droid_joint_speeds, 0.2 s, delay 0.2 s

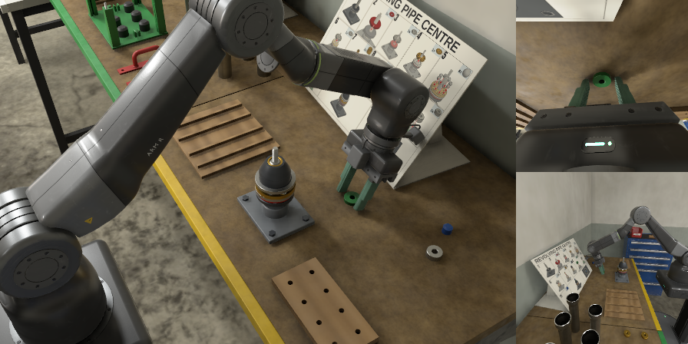R joints -4 62 57 2 82 4, 629 -19 15, -36 0 -93, 0 -100 0, 46. Torso joints 480. Base. Camera 114 -599 809, 34 64 -69, 87 -48 -2

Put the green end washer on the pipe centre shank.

[0.00, 0.00, -0.01, 0.00, 0.01, 0.00, 0.55, 0.000, 0.000, 0.000, 0.00]
